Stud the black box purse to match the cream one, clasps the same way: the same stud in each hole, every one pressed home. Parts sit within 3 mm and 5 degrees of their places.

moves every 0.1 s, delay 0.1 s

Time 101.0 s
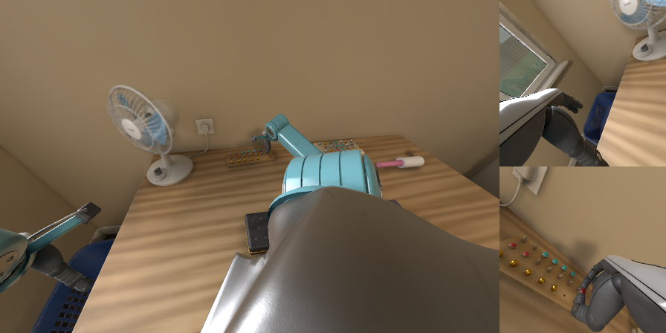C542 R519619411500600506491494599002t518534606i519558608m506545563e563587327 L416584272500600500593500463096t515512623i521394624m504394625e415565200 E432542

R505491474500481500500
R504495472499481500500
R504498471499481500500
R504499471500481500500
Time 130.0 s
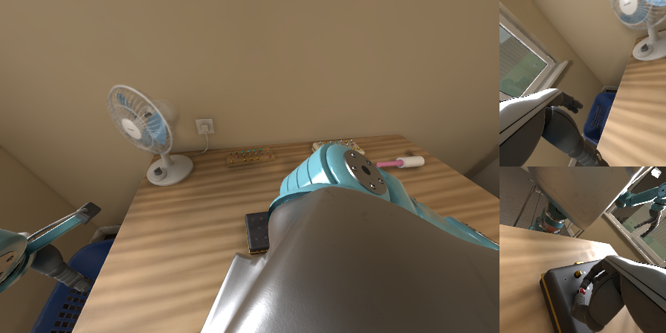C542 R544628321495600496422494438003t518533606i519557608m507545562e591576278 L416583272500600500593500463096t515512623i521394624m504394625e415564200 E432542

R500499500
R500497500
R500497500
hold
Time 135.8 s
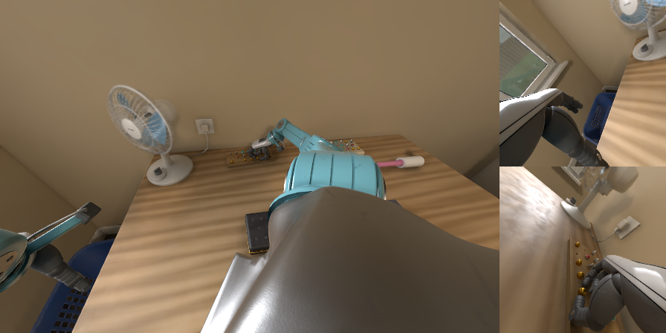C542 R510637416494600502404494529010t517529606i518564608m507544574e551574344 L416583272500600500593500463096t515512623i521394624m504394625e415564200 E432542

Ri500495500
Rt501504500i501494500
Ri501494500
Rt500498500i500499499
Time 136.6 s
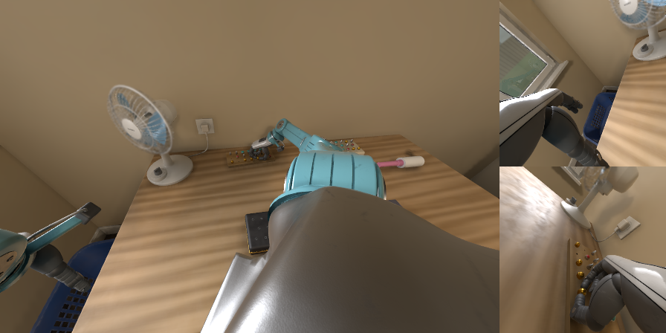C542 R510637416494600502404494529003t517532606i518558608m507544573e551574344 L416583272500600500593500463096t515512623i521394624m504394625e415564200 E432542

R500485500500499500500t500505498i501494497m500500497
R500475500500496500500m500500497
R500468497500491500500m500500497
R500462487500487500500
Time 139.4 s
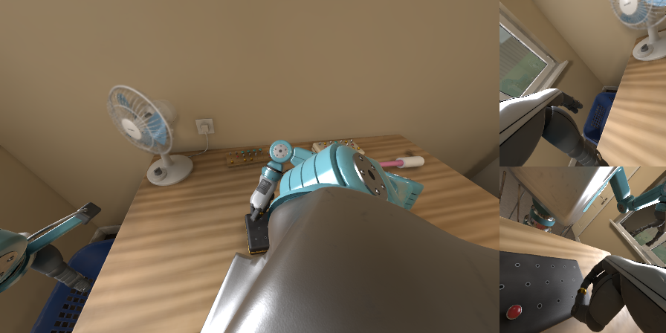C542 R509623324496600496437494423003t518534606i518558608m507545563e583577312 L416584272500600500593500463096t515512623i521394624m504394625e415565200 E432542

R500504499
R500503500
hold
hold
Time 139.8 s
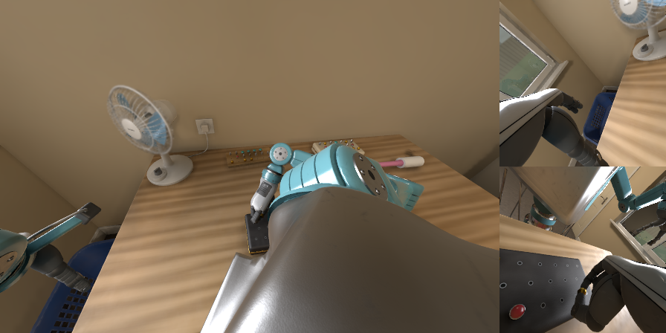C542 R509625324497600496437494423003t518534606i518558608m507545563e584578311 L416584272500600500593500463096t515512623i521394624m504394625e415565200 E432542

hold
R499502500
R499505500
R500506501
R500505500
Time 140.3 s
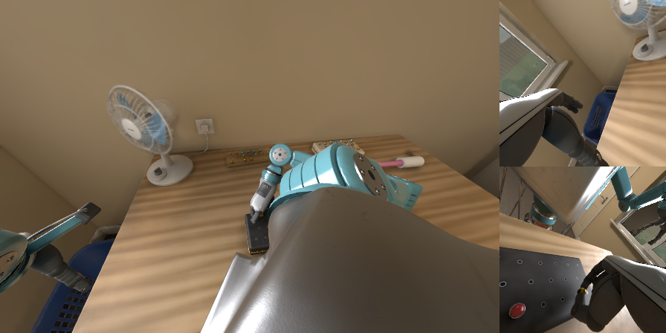C542 R509626324496600496437494423003t518534606i518558608m507545563e583578311 L416584272500600500593500463096t515512623i521394624m504394625e415565200 E432542

R500503500
hold
hold
hold
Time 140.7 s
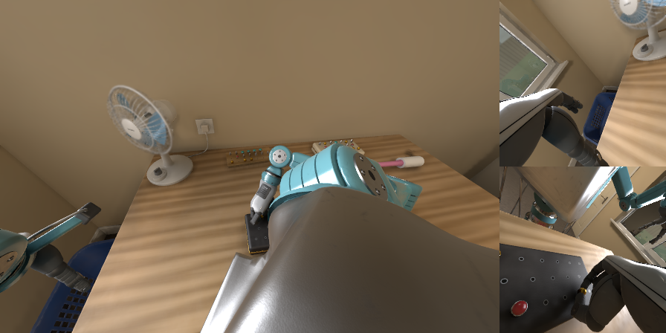C542 R509627324496600496437494423003t518534606i518558608m507545563e583579311 L416584272500600500593500463096t515512623i521394624m504394625e415565200 E432542

R501502500
R501505499
R501505499
R501503500
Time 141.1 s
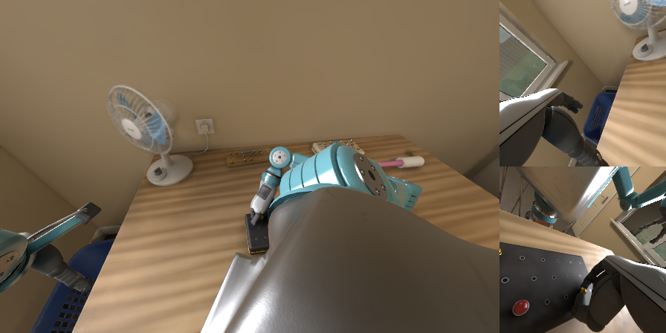C542 R509628324496600496437494423003t517534606i518558608m507545563e583579311 L416584272500600500593500463096t515512623i521394624m504394625e415565200 E432542

R501500500
R501497500
R501496500
hold
hold
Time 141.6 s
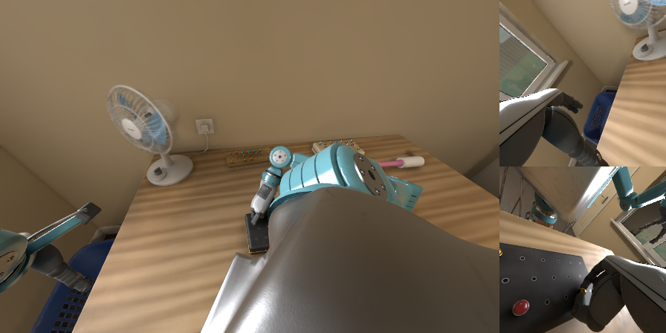C542 R510628324497600496437494423003t517534606i518558608m507545563e583578310 L416584272500600500593500463096t515512623i521394624m504394625e415565200 E432542

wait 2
Rt500502499i500496499
Rt500499500i500499500
Ri500501500
Rt500498500i500502500
Rt500497500i500503499
Rt500497500i500503500
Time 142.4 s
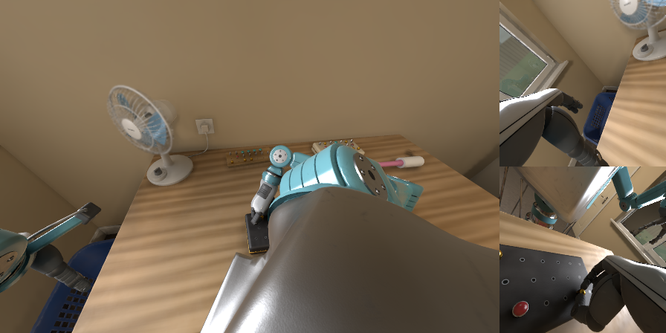C542 R510627324497600496437494423004t517533606i518559609m507545563e583578311 L416584272500600500593500463096t515512623i521394624m504394625e415565200 E432542

Rt500497500i499505499m500499504
Ri499504500m500499506
Rm500500506
Rm499500506
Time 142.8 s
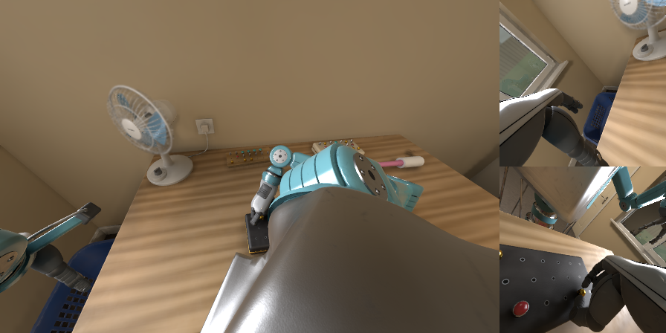C542 R510627324496600496437494423010t517529606i518564608m507544566e583578311 L416584272500600500593500463096t515512623i521394624m504394625e415565200 E432542

R500497500m499499505
R500491500m500499504
R500483502500502500500m500500502
R499476507500506500500
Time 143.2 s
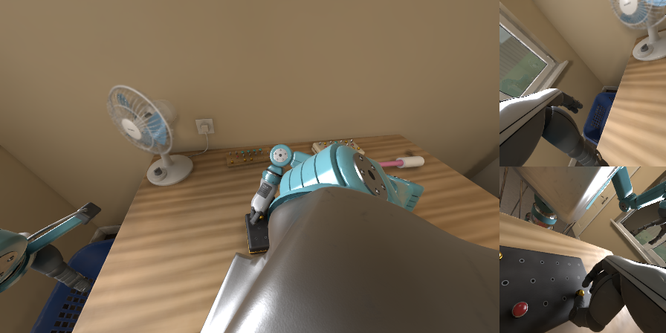C542 R510626324496600496437494423010t517529606i517565608m506543573e584578311 L416584272500600500593500463096t515512623i521394624m504394625e415565200 E432542

R499475520500511500500
R500480536499515500500
R499488548499517500500
R497495555500518500500
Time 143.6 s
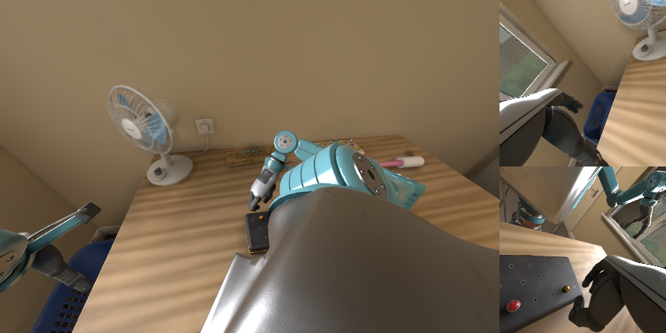C542 R509616332496600496426494433010t517529606i517565608m506543574e583576313 L416584272500600500593500463096t515512623i521394624m504394625e415565200 E432542

R496499557501518500500
R496501557501518500500
R496501557501517500500e487494523
R495500559501517500500e485491526
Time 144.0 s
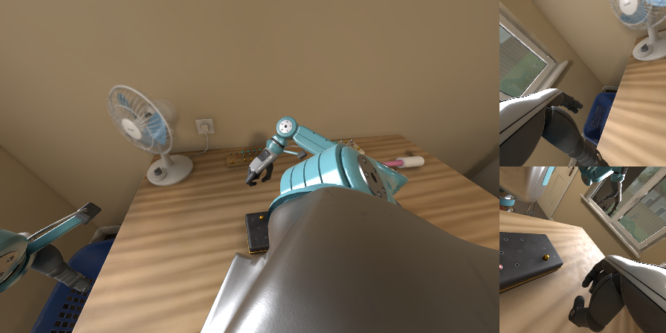C542 R508615356495600496412494454010t517529606i517565608m506543574e578576321 L416584272500600500593500463096t515512623i521394624m504394625e415565200 E432542

R495500559501518500500
R495501559501518500500
R495504557501518499500
R495507555501518499500
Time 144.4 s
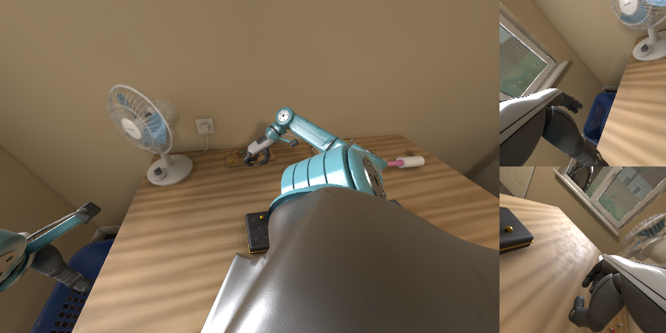C542 R506615380494600498403493478010t517529606i517565608m506543574e571573332 L416583272500600500593500463096t515512623i521394624m504394625e415564200 E432542

R495512552501518500500
R495519550501518500500
R497525544501518499500
R499528534502518499500
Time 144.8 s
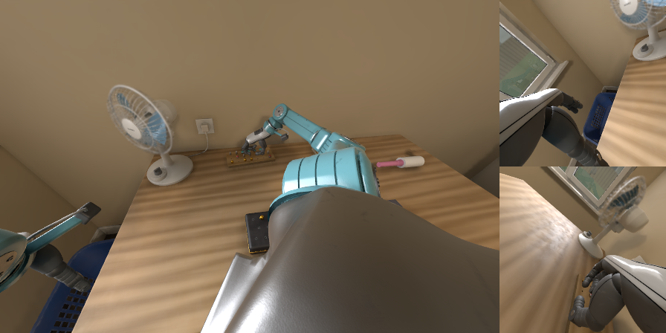C542 R503619402493600499400493503010t517529606i517565608m506543574e560569342 L416583272500600500593500463096t515512623i521394624m504394625e415564200 E432542

R501526524502516499500e488504504
R500521517501512500500
R500513511501508500500
hold
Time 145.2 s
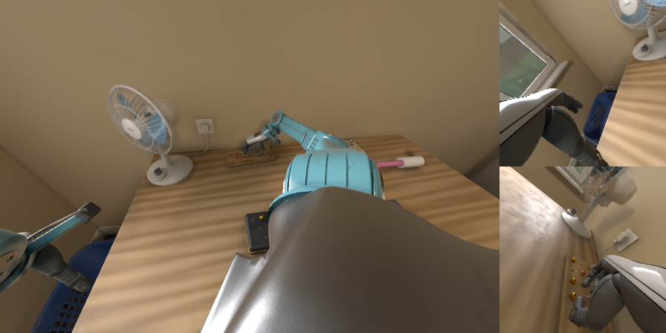C542 R503629414494600501403494525010t517529606i517565608m506543574e553570345 L416583272500600500593500463096t515512623i521394624m504394625e415564200 E432542

R500502501
hold
hold
R497506498
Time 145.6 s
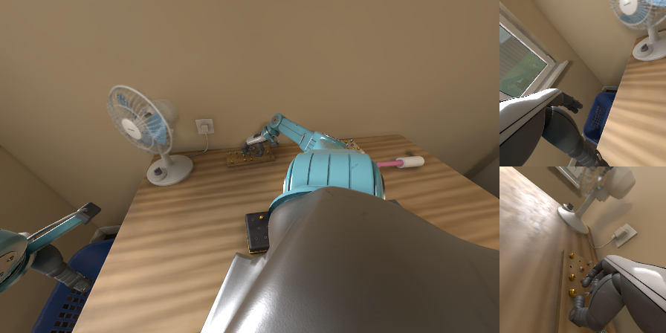C542 R503631415494600502404494528010t517529606i517565608m506543574e552571345 L416584272500600500593500463096t515512623i521394624m504394625e415565200 E432542

R494512497
R495514497
R498512499
R500509500
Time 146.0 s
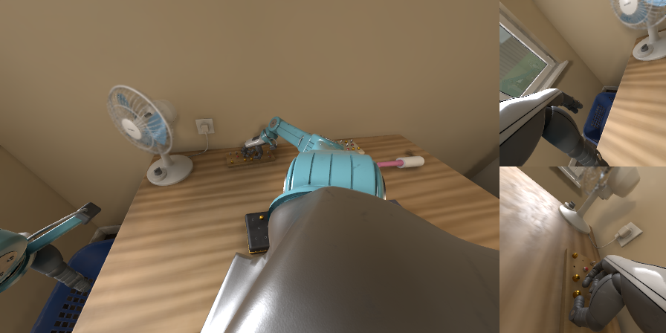C542 R501635414494600502404494528010t517529606i517565608m506543574e551573344 L416584272500600500593500463096t515512623i521394624m504394625e415565200 E432542

R500506501
R500504500
hold
Rt500500501
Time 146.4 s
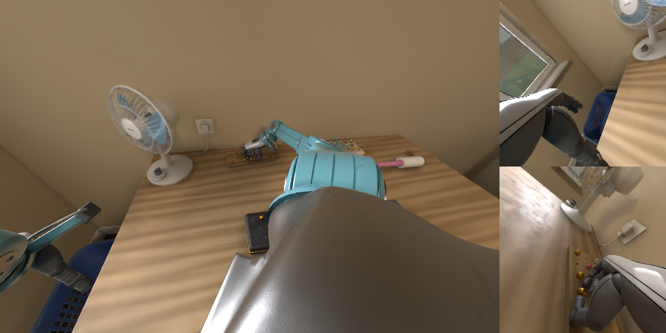C542 R501637414494600502404494528010t517529606i517565608m506543574e550574344 L416583272500600500593500463096t515512623i521394624m504394625e415564200 E432542

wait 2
Rt501505501i501495500
hold
Ri501495499
Rt500502500i500495500
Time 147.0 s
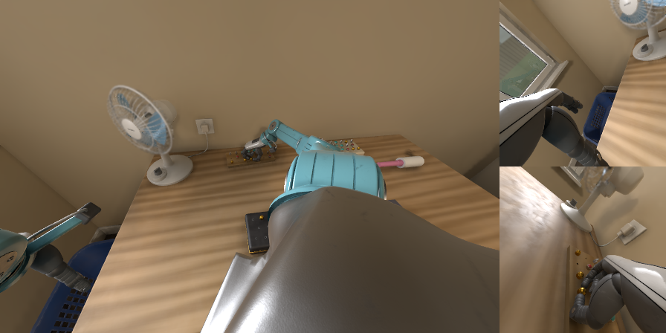C542 R501637414494600502404494528004t518533606i518561608m506544574e550574344 L416583272500600500593500463096t515512623i521394624m504394625e415565200 E432542

Ri500495500
Rt500498499i500499499
Rt500500499i500498498m500500499
Rt501503498i501496497m500500497
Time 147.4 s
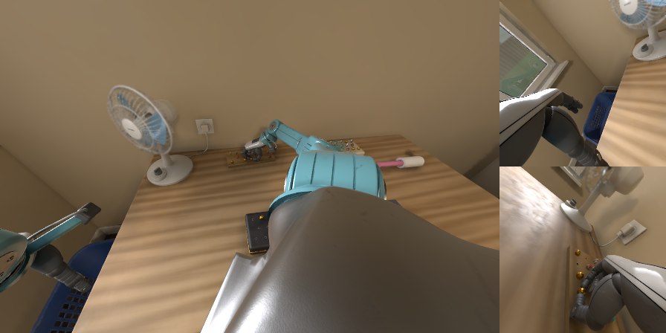C542 R501637414494600502404494528003t518532606i518559608m506544574e550574344 L416584272500600500593500463096t515512623i521394624m504394625e415565200 E432542

R500497500
R501490499t501505499i501495498m500500497
R500480499500498500500m500500497
R500470498500494500500i501494498m500500497
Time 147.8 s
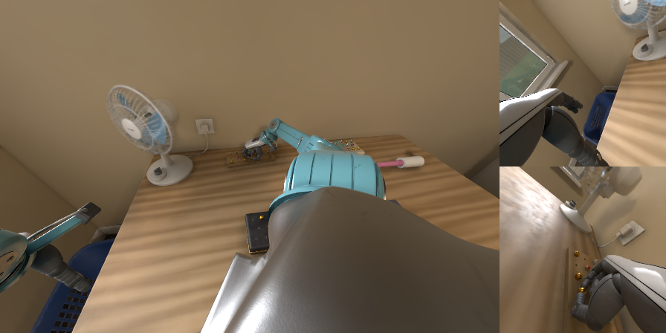C542 R502635414494600502404494528002t518534606i519558607m506544570e551574344 L416583272500600500593500463096t515512623i521394624m504394625e415564200 E432542

R500463491500489500500t500505498m500500497
R501459480500485500500m500500497
R501464466499483500500
R501477455499483500500m500500497
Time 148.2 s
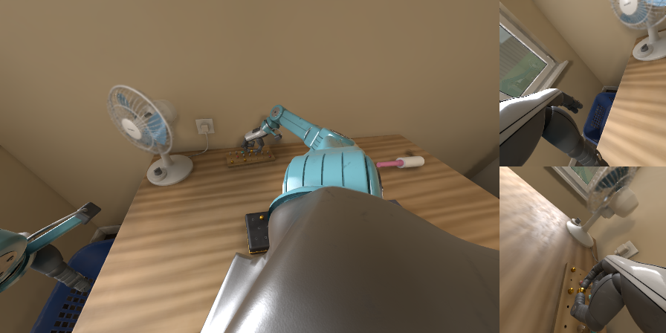C542 R502619408494600501401494511002t518534606i519558608m506544566e556568344 L416583272500600500593500463096t515512623i521394624m504394625e415564200 E432542

R501490447499482500500e526508479
R500497444500482500500e524510478
R500500443499482500500m500501498e521510478
R500501443499482500500e518511478
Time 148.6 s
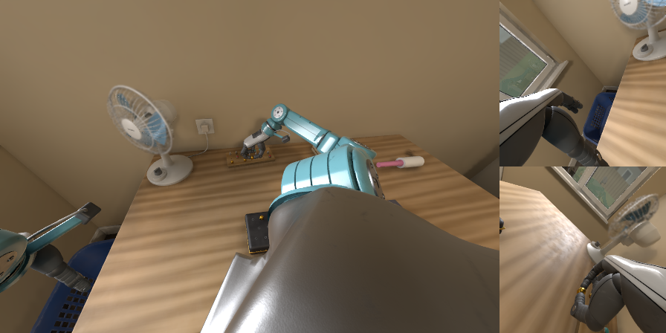C542 R502615386494600500401494486002t518534606i519558608m506544564e567571336 L416584272500600500593500463096t515512623i521394624m504394625e415565200 E432542

R500501442499482500500e517509478
R499501441499482500500e515508479
R499501441498482500500e514505481
R499500440498482500500
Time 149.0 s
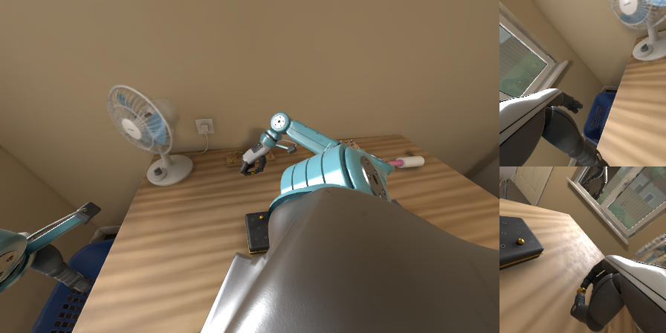C542 R502615362495600499408495461002t518534606i519558608m506545562e575574327 L416583272500600500593500463096t515512623i521394624m504394625e415564200 E432542

R500501440499482501500
R501505440499482501500
R501509445499482500500
R501513455499482500500
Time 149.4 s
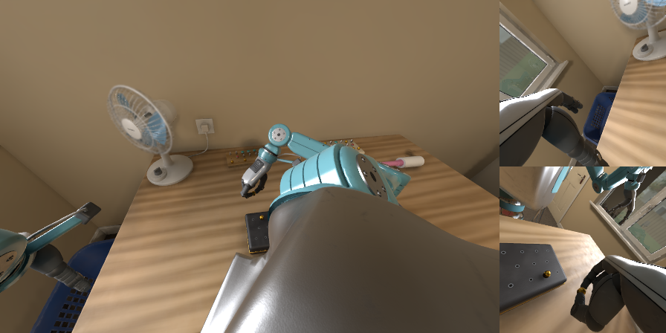C542 R503616337495600497421495439002t518534606i519558608m506545562e580576319 L416583272500600500593500463096t515512623i521394624m504394625e415564200 E432542

R500514465498484500500
R499513475499488500500
R498509484499492500500
R499505493
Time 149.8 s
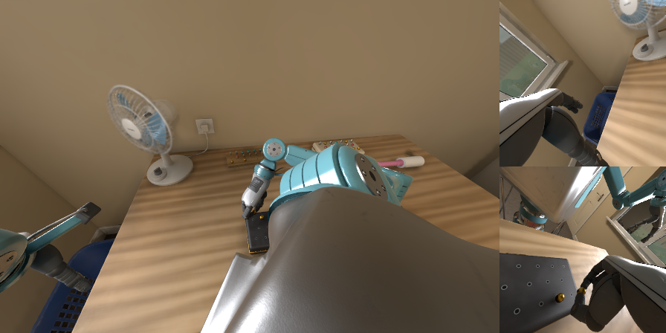C542 R503621324497600496435495424002t518534606i519558608m506545562e581577317 L416583272500600500593500463096t515512623i521394624m504394625e415564200 E432542

hold
hold
hold
R499503500
R498507499
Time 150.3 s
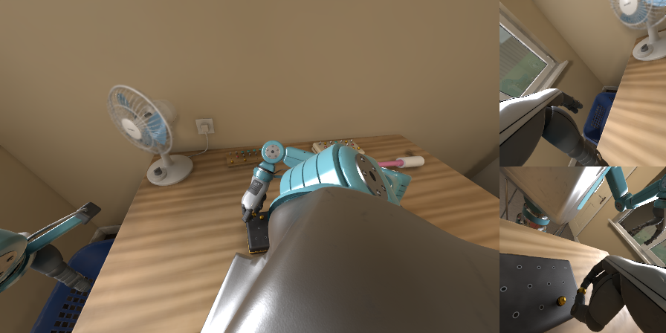C542 R502622323497600495436494423002t518534606i519558608m506545562e581577317 L416583272500600500593500463096t515512623i521394624m504394625e415564200 E432542

R498508500
R499506500
R500503501
R500501501
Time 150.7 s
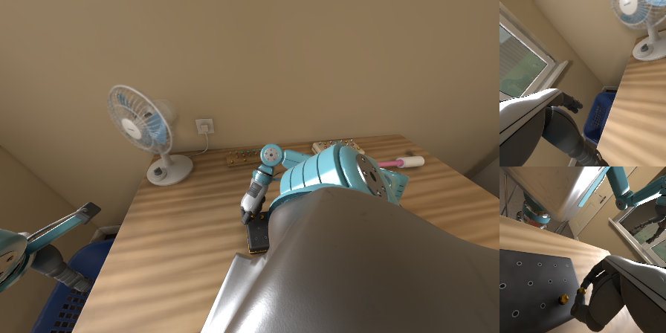C542 R502625323497600495436494423002t518534606i519558608m506545562e580578317 L416583272500600500593500463096t515512623i521394624m504394625e415564200 E432542

hold
hold
R499502500
R499504500
R499505501
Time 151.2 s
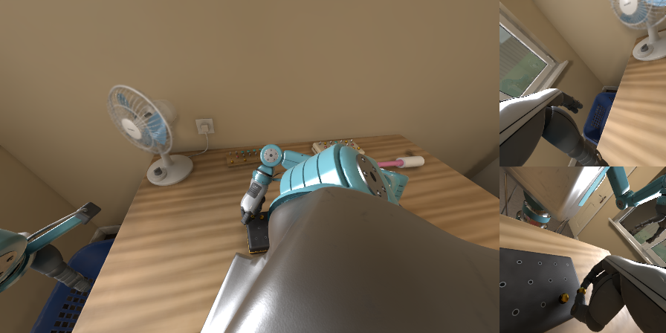C542 R502626323497600495436494423002t518534606i519558608m506545562e580578317 L416583272500600500593500463096t515512623i521394624m504394625e415564200 E432542

R500505501
hold
hold
hold
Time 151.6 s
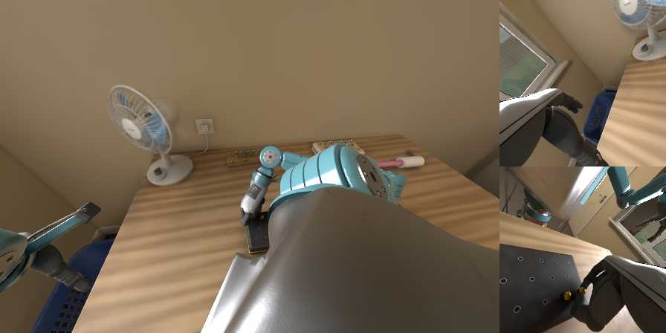C542 R502627323497600495436494423002t518534606i519558608m506545562e580578317 L416583272500600500593500463096t515512623i521394624m504394625e415564200 E432542

R500503500
R500506500
R499505499
hold
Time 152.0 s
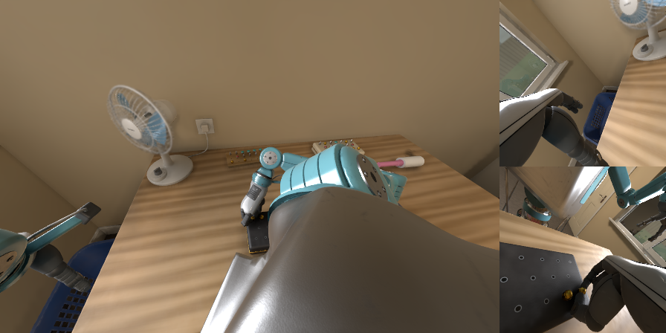C542 R502628323497600495436494423002t518534606i519558608m506545562e579579317 L416583272500600500593500463096t515512623i521394624m504394625e415564200 E432542

R499500499
R499497499
R499497500
R499497500
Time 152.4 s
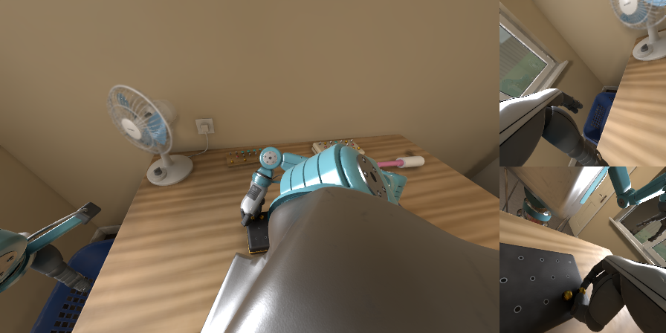C542 R502628323497600495436494423002t518534606i519558608m506545562e580579317 L416583272500600500593500463096t515512623i521394624m504394625e415564200 E432542

R499498500
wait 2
Rt500503499i501497499
Rt500500499i500499500
Rt500499500i500501500
Rt500498500i499502500
Rt500497500i500503499
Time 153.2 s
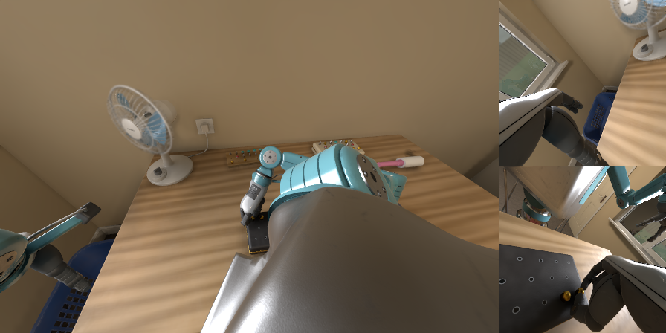C542 R501627323496600495436494423003t518533606i519558608m506545562e579579317 L416583272500600500593500463096t515512623i521394624m504394625e415564200 E432542

Rt500497500i500503500
Rt499496500i499506500m500499504
Rt499499500m500499506
Rm500501507
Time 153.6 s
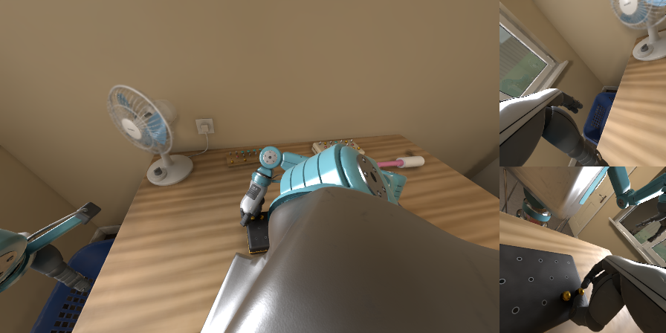C542 R501627323497600495436494423009t518529606i518562608m506544563e579579317 L416583272500600500593500463096t515512623i521394624m504394625e415564200 E432542

Rt500501500m500500506
R501498500m500500505
R501493500m500499504
R501488500m500500502
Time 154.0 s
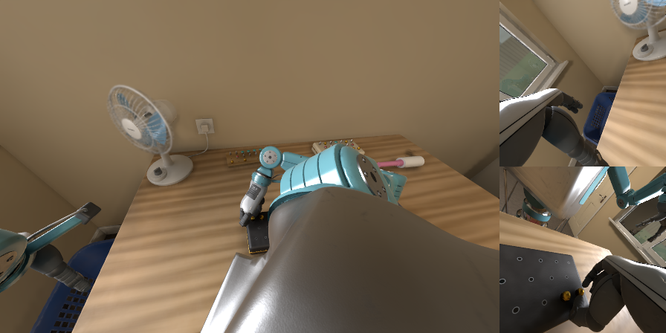C542 R501627323497600495436494423010t517529607i517565608m506544572e580578317 L416583272500600500593500463096t515512623i521394624m504394625e415564200 E432542

R500483501m500500501
R499480507500502500500m500500501
R497480515500506500500e501494506
R497483525500512500500e499495506
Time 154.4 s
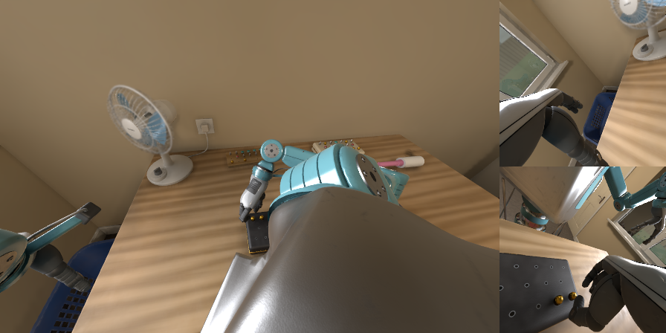C542 R501620324496600495435494424010t518529607i517565608m506543574e580577318 L416583272500600500593500463096t515512623i521394624m504394625e415564200 E432542

R498487535500516500500
R498492540500518500500
R497496542500518500500
R496499543501518500500
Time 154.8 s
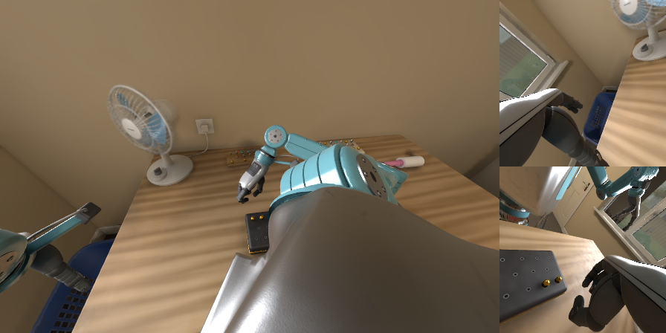C542 R500615338495600496421494439010t518529607i517565608m506543574e579576321 L416583272500600500593500463096t515512623i521394624m504394625e415564200 E432542

R495501544501519500500
R495502544501519500500
R496501545501518500500
R497501544501518500500
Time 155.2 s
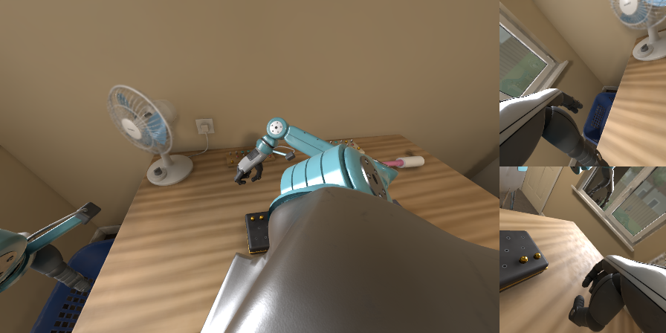C542 R498615356495600497408494462010t518529607i517565608m506543574e576576325 L416583272500600500593500463096t515512623i521394624m504394625e415564200 E432542

R498501543501519500500e493495511
R499501542500519500500
R498500542500519500500
R497500543501519500500
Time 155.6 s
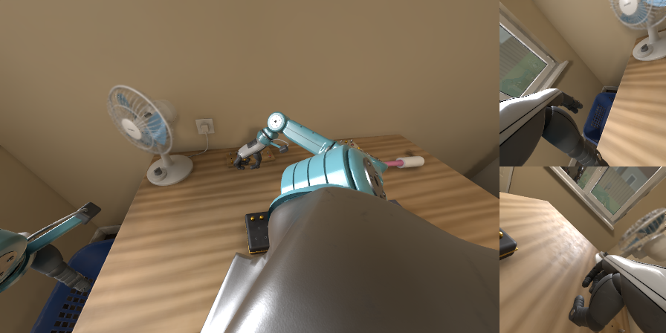C542 R497615374494600498401494488010t518529607i517565608m506543574e572575330 L416583272500600500593500463096t515512623i521394624m504394625e415564200 E432542

R495499545501518500500
R494500545501518500500
R493503545501519500500
R494509544501519500500
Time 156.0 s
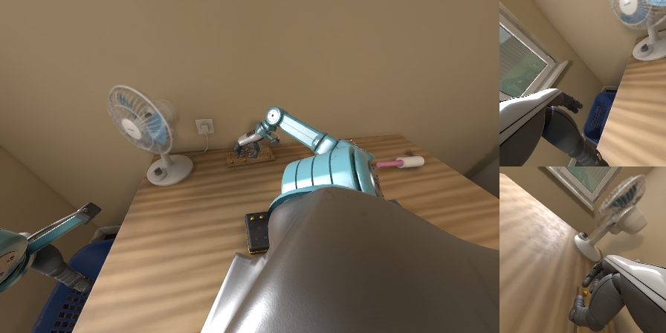C542 R495615393494600500401494515010t518529607i517565608m506543574e566572337 L416584272500600500593500463096t515512623i521394624m504394625e415565200 E432542

R495513543501518500500
R497517538501518500500e484492513
R499521531501519499500
R500523524501519499500
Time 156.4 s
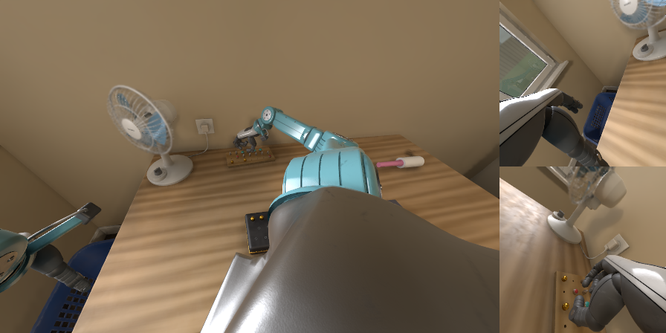C542 R493620411494600501409494541010t518529607i517565608m506543574e558569343 L416584272500600500593500463096t515512623i521394624m504394625e415565200 E432542

R499521518501519500500
R498517513501516500500
R498514508501513500500
R499510505501508500500
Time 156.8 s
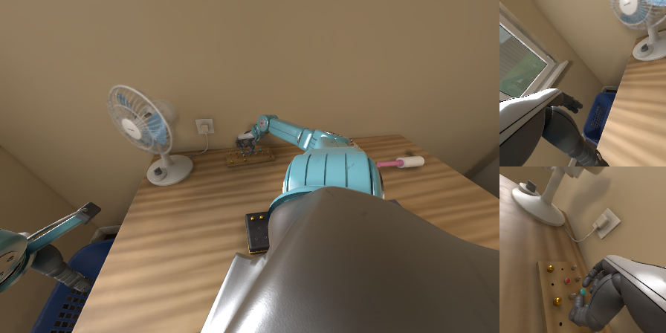C542 R493628419495600503423495563010t518529607i517565608m506543574e554569345 L416583272500600500593500463096t515512623i521394624m504394625e415564200 E432542

R500505502
R500501501500501500500
hold
hold
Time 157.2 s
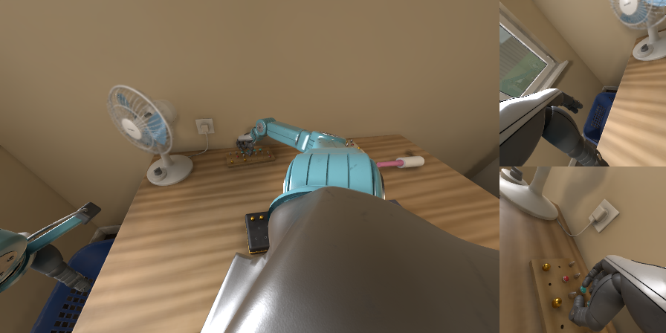C542 R493631421496600504428494569010t518529607i517565608m506543574e553570345 L416583272500600500593500463096t515512623i521394624m504394625e415564200 E432542

R498506498
R496512498
R497514499
R499512500
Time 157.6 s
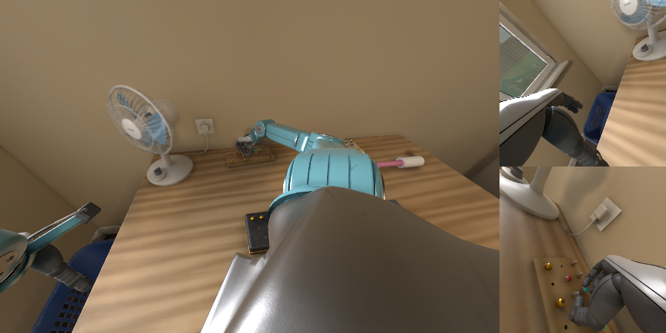C542 R492633420496600504428494569010t518529607i517565608m506543574e552571345 L416583272500600500593500463096t515512623i521394624m504394625e415564200 E432542

R501510500
R501507500
hold
hold
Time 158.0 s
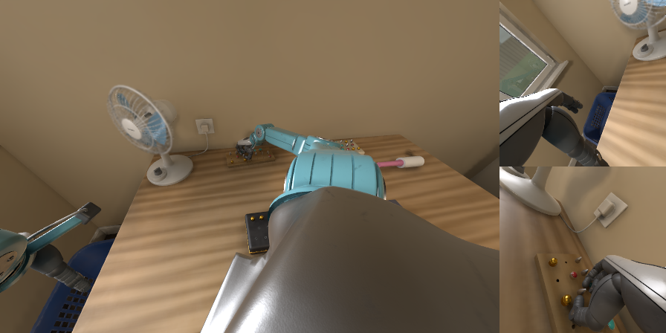C542 R492637420496600504428494569010t518529606i517565608m506543574e550574344 L416583272500600500593500463096t515512623i521394624m504394625e415564200 E432542

hold
hold
R499502499
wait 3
Rt501504501i501495500
hold
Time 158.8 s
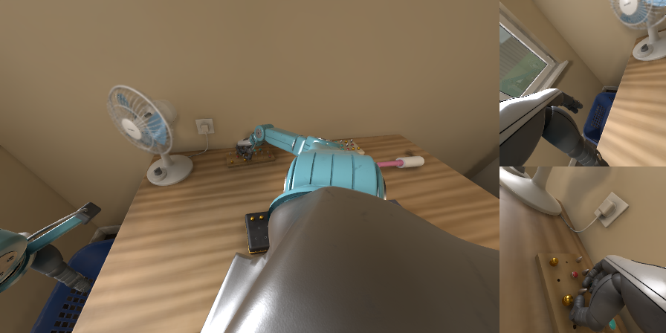C542 R492637420496600504428494569010t517529606i517565608m506543574e550574345 L416583272500600500593500463096t515512623i521394624m504394625e415565200 E432542

Ri501495500
Rt500502500i500495500
Rt500502500i500495500
Rt500502500i500495500
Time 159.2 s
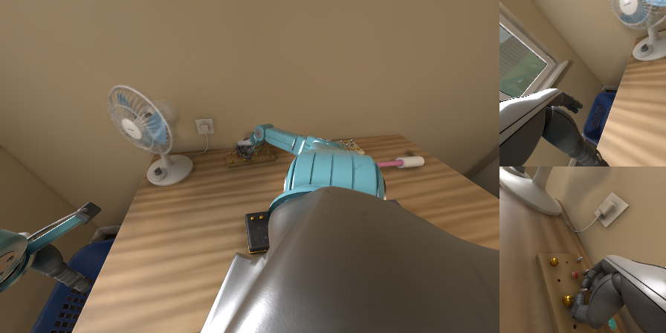C542 R492637420496600504428494569003t518533606i518559608m506543574e550574345 L416583272500600500593500463096t515512623i521394624m504394625e415565200 E432542

R500502500t500499500i500499499
Rt501501499i501497498m500500498
Rt501504498i501496497m500500497
Rt501504498i501495497m500500497
R500500500t501505498i501494497m500500497
